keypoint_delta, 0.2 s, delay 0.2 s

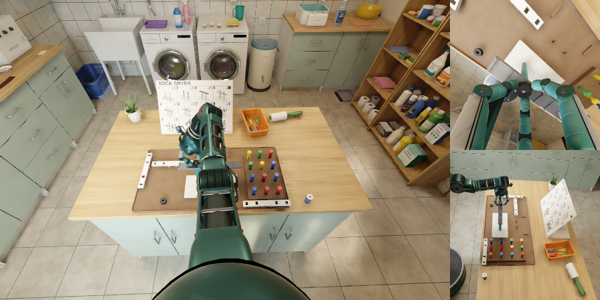R -117 658 509, 0 100 0, 98 0 21, 28, tips 0 -22 153, 19 11 152, -20 12 152. Base. Head 5 49. Camera 1714, 0 75 66, 100 0 0

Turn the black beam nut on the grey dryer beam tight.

R500499500519500500479500501t500509498i490495497m507496497 B500500500
